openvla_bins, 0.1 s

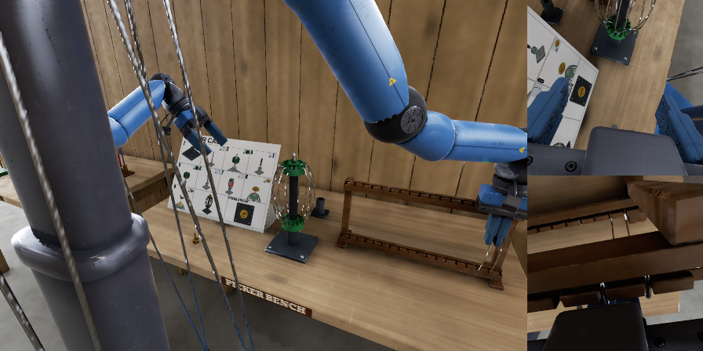R 528 146 665, 3 92 40, 89 16 -43, 6. L -144 -87 848, 66 75 9, -32 38 -87, 94. Base. Camera 1309, -3 -92 -40

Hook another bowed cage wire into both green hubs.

128 127 128 128 128 128 0 128 128 128 128 128 128 255 128 128 128
